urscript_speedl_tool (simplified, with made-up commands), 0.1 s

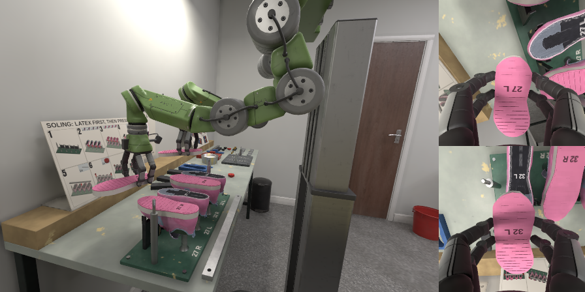R -131 193 891, 0 100 0, -28 0 -96, 59, tips 19 -35 147, 18 41 147, -18 42 147, -18 -37 147. L -257 241 638, -1 100 0, 78 0 -62, 54, tips 18 37 146, 18 -33 146, -18 -36 146, -18 36 146. Base. Camera 1219, 1 18 98, 100 -5 0

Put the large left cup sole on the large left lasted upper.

right: speedl(in_tool([0.003, -0.006, -0.002, -0.02, -0.01, 0.00]), a=5)
right: rq_move(165)
right: set_thumb([0.000, 0.000, 0.000])
right: set_index([0.000, 0.000, 0.000])
right: set_middle([0.000, 0.000, 0.000])
right: set_ring([0.000, 0.000, 0.000])
left: speedl(in_tool([0.102, 0.013, -0.009, 0.03, -0.02, 1.41]), a=5)
left: rq_move(176)
left: set_thumb([0.000, 0.000, 0.000])
left: set_index([0.000, 0.000, 0.000])
left: set_middle([0.000, 0.000, 0.000])
left: set_ring([0.000, 0.000, 0.000])
set_base([0.000, 0.000, 0.00])
